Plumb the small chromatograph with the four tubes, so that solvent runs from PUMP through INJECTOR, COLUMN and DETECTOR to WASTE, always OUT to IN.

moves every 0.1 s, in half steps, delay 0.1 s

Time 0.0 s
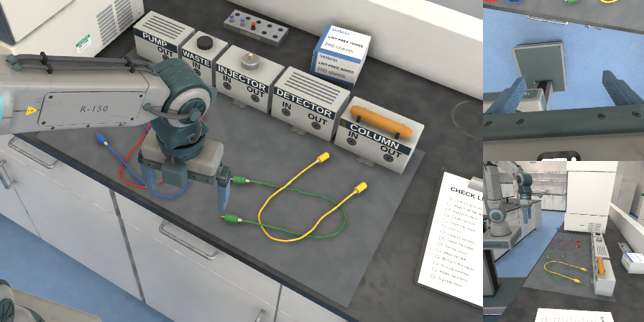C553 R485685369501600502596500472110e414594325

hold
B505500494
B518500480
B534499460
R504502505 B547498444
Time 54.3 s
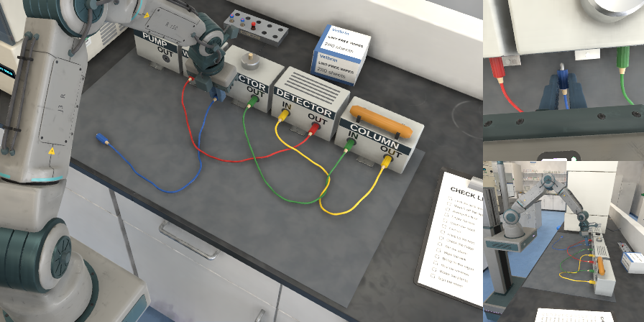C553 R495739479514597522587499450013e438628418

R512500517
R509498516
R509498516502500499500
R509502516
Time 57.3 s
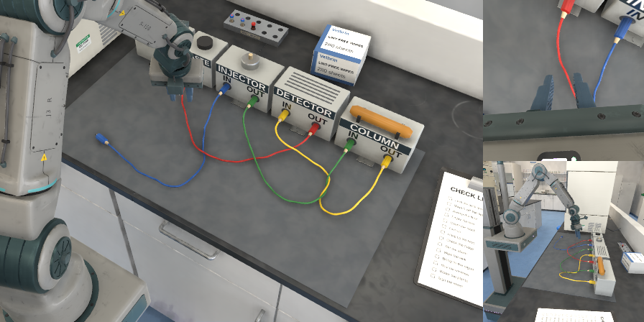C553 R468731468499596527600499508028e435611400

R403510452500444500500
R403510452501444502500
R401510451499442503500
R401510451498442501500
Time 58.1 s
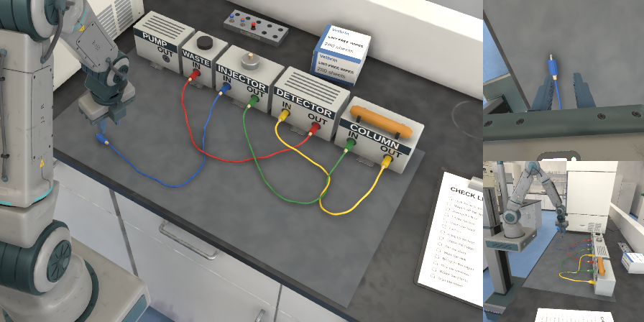C553 R429734452481596519568499574028e433605390

R489502494
hold
hold
R495524504
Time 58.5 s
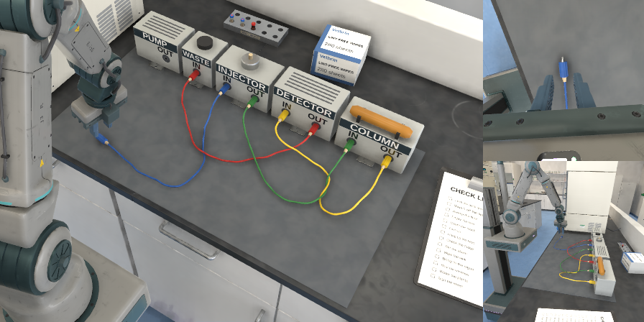C553 R427735451481596518566499575028e432605390

R492548508
R492558508
R495548504
R498526501
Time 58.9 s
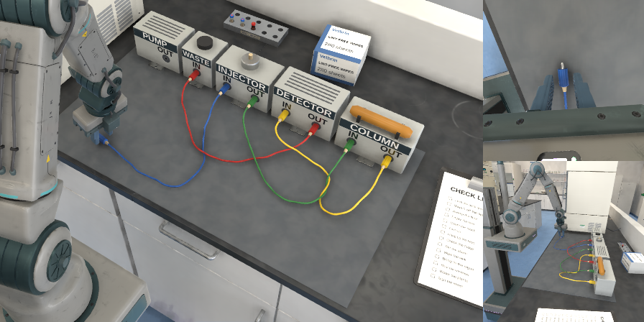C553 R426745452481597518566500575028e436611398

R500508500
hold
hold
R500500500500498500472
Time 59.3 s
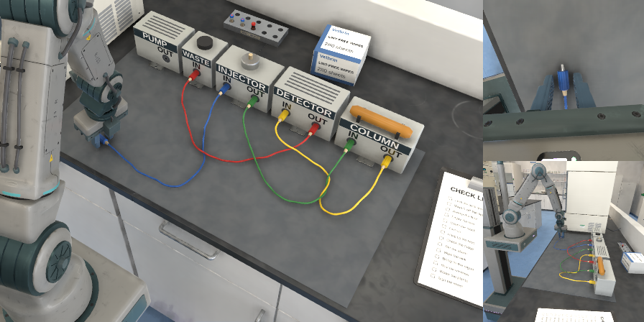C553 R426746452481596518566499575028e436611399

hold
hold
hold
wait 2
R502476504500512500500
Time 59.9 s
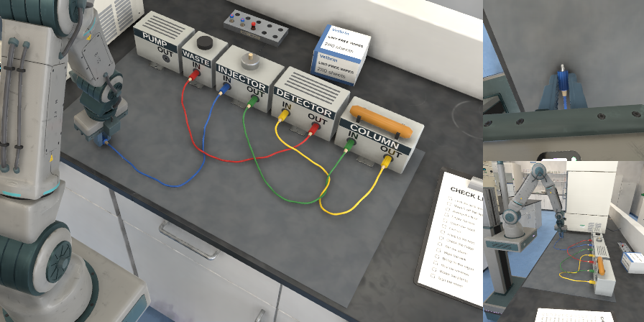C553 R426746452481596518565499576014e436611399

R505452513500526500500
R518448536500546500500
R532462565500564500500e446494501
R541480587500570500500e447512529
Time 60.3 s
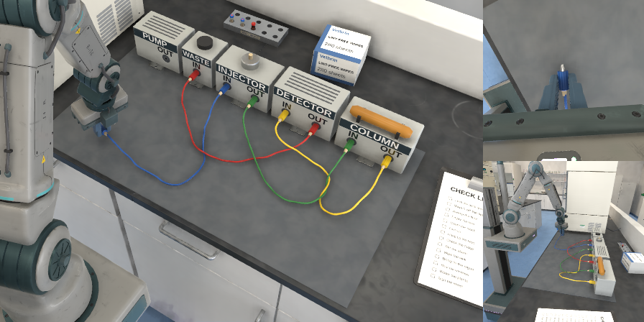C553 R429738457485596522582500557014e428608395

R543494595500568500500e452528546
R545502596502568499500
R545502596502568499500
R545502594502566499500
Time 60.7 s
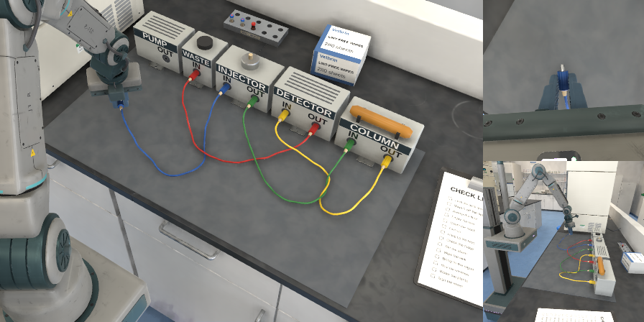C553 R439736475497596526599500510014e418615406

R546504593500566500500
R548506593500566500500
R547506589501562497500
R540510574501542497500
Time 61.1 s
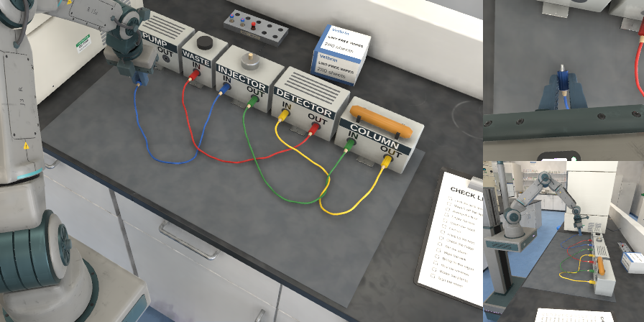C553 R449737494510597524593500463014e409629420

R532510554502520499500
R521506528
R508502509
hold
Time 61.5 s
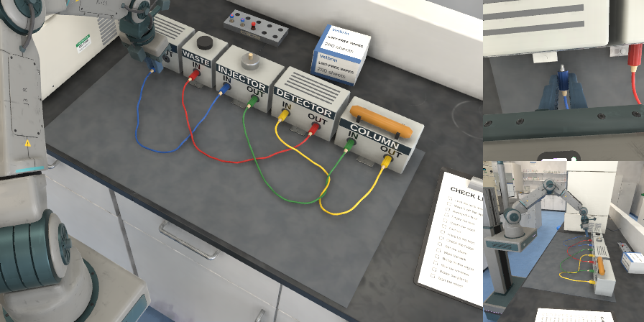C553 R455739503514596523587499450014e411636425

hold
R507500506
R512500512
R515502515
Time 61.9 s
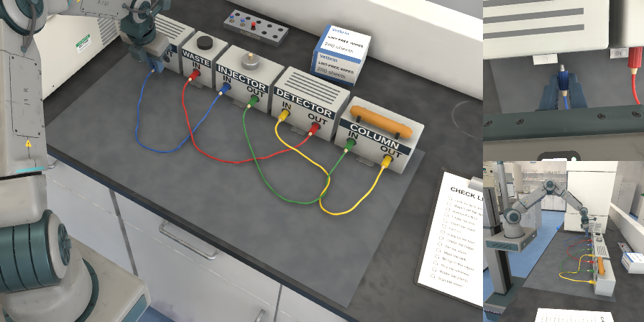C553 R456739504514596523587499450014e411637425

R513500516e503516512
R511500515
R508500514
R513502516
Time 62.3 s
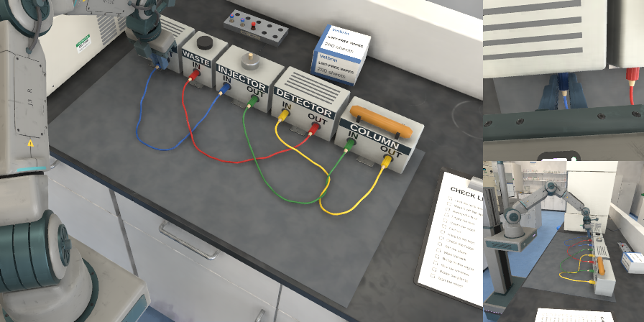C553 R458739507514596523587499451014e412640427

R512502519
R511502515
hold
hold
